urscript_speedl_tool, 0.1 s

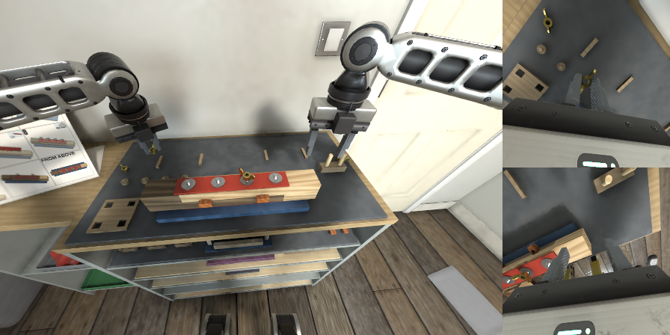R 179 262 319, 0 100 0, 99 0 -12, 62. L -284 299 379, -17 96 23, 81 0 59, 17. Base. Head 0 45. Camera 421, 0 71 71, 100 0 0

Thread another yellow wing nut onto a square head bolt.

speedl(in_tool([0.000, 0.000, 0.000, 0.00, 0.00, 0.00]), a=5) # right
rq_move(110) # right
speedl(in_tool([-0.232, 0.020, -0.126, 0.38, 0.12, -1.08]), a=5) # left
rq_move(255) # left
set_base([0.000, 0.000, 0.00])
set_head([0.00, 0.00])
